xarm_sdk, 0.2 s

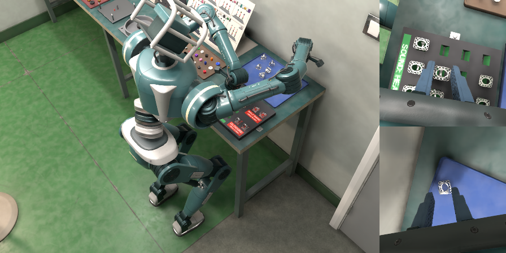R 613 -194 42, 14 9 -99, -81 -56 -16, 30. L 261 -60 62, 0 51 -86, 100 0 0, 28. Base. Camera -522 -972 1343, 34 52 -78, 79 -61 -7
right.set_servo_cartesian([612.6, -194.4, 42.3, -170.6, -0.4, -55.2])
right.set_gripper_position(234)
left.set_servo_cartesian([260.9, -60.2, 62.3, 179.7, -30.6, 90.3])
left.set_gripper_position(219)
base.move(0.0, 0.0, 0.0)

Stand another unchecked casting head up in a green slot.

right.set_servo_cartesian([612.9, -193.3, 27.3, -170.9, -0.4, -55.3])
left.set_servo_cartesian([261.9, -60.4, 46.3, 179.7, -30.6, 90.2])
left.set_gripper_position(180)
base.move(-0.2, -0.2, 0.0)
